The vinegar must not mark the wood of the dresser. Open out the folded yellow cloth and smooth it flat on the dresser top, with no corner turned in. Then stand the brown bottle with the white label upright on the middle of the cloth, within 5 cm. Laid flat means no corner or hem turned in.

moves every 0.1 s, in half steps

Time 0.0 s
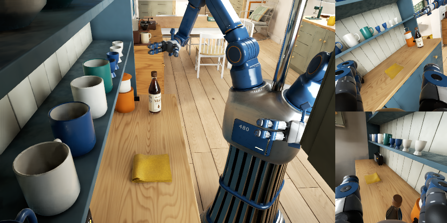C531 R499586543454506412411497546115t500428616i515570617m485570617e550516561 L576598400414510550550537578114t500572616i515429617m485429617e655527395

hold
R500500491503500496500t500505500i500494500m500494500
R497500475508498489500t500511500i500488500m500488500
R495498458516496481500t500511500
R496500444520494477500t500510499i500490499m500490499
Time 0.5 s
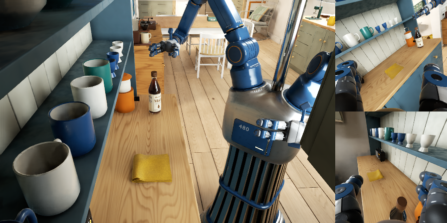C531 R499585536457518412410502544099t500438617i515560618m485560618e552512557 L576598400414510550550537578114t500572616i515429617m485429617e655527395

R496502436523494474500t500510499i500490499m500490499
R493502435523494474500t500511500i500489500m500489500
R494502436523494474500t500511500i500488500m500488500
R494504441525496473500i500493500m500493500
R494506441525494473500
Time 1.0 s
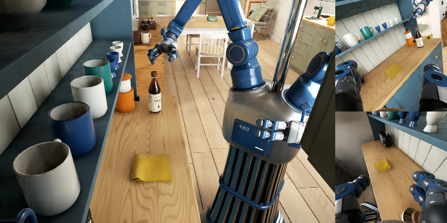C531 R497586519470547417410516541073t500451616i515547617m485547617e558504544 L576598400414510550550537578114t500572616i515429617m485429617e655527395

R495508438523494474500t500501500i500498500m500498500
R495510438523494474500t500502500
R496512440523494474500t500507500i500494500m500494500
R498518435523496478500t500502500i500497500m500497500
R500524422523500483500t500504500i500496500m500496500
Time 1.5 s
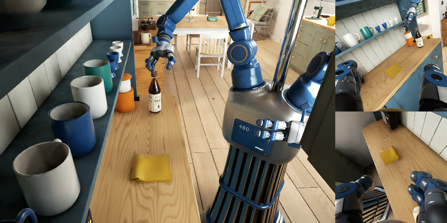C531 R495590500487569429413527542065t500456616i515543617m485543617e559502540 L576598400414510550550537578114t500572616i515429617m485429617e655527395

R503534414521504488500t500510498i500491499m500491499
R507544408520506495500t500501500i500499500m500499500
R507554408520506499500t500499500i500501500m500501500
R503558410518508500500
R503558414518508500500
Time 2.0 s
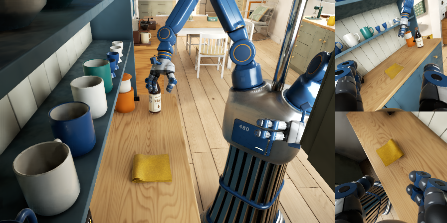C531 R497604475487581443417522551061t500457616i515541617m485541617e549506538 L576598400414510550550537578114t500572616i515429617m485429617e655527395

R507558417518506500500
R508556419516508501500e443526441
R506554420516508501500e452524419
R503556419517508499500e463522396
R505560418519508498500e478522375
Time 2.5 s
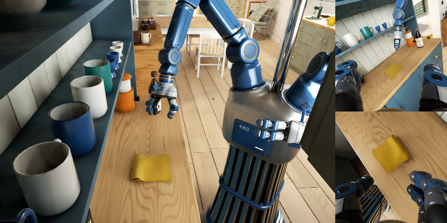C531 R498620451484589458420514559063t500457616i515542617m485542617e535513520 L576598400414510550550537578114t500572616i515429617m485429617e655527395

R507558417520508499500
R506554415518508500500
R503554414518508500500
R500560416518508500500
R500556422518506500500
